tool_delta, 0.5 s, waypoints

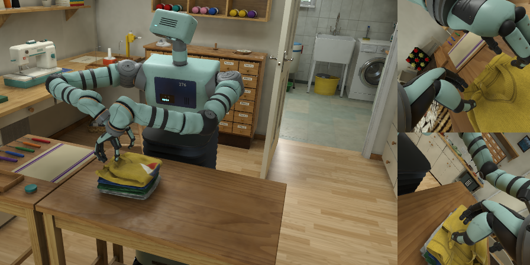R -247 566 1149, 17 98 -4, 96 -17 -22, 30, tips 13 18 104, 18 61 105, 3 60 105. L -277 567 1040, 16 99 -4, 95 -17 -25, 30, tips 13 -17 104, 17 -61 106, 3 -60 105. Base. Camera 689, 2 40 92, 100 -5 0

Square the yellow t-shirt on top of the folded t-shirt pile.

R505491538510500499501t500500500i500500500m500500500 L503494542509500500501t500500500i501500500m500500501 B500500500
